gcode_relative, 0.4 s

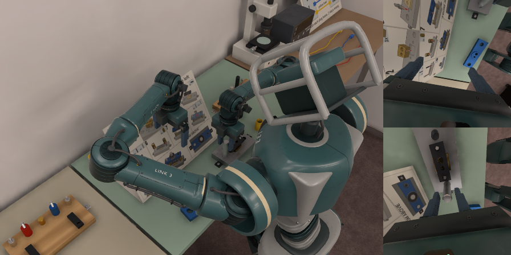R 332 -69 91, -1 1 -100, -100 -9 1, 36. L 405 129 231, 0 0 -100, -100 -8 0, 110. Base. Camera -219 629 1066, 51 -49 -71, -68 -73 1

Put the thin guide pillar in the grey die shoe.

T1 G91 G1 X21.7 Y-30.9 Z48.0
